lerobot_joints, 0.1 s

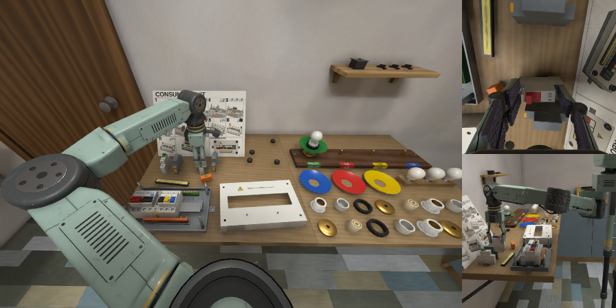R joints -66 104 86 100 75 91 54, 717 126 62, 0 0 -100, 100 2 0, 58. Torso joints 580. Base. Head 0 42. Camera 240 0 517, 74 0 -67, 0 -100 0
{"j1.pos": -65.6, "j2.pos": 104.0, "j3.pos": 85.8, "j4.pos": 99.6, "j5.pos": 75.4, "j6.pos": 91.4, "j7.pos": 54.2, "grip.pos": 48, "t1.pos": 580.5, "forward.pos": 0.0, "left.pos": 0.0, "turn_left.pos": 0.0, "pan.pos": 0.1, "tilt.pos": 42.0}

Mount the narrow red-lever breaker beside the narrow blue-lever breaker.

{"j1.pos": -65.6, "j2.pos": 104.0, "j3.pos": 85.9, "j4.pos": 99.5, "j5.pos": 75.4, "j6.pos": 91.5, "j7.pos": 54.3, "grip.pos": 15, "t1.pos": 580.5, "forward.pos": -0.1, "left.pos": -0.1, "turn_left.pos": 0.0, "pan.pos": 0.0, "tilt.pos": 42.0}
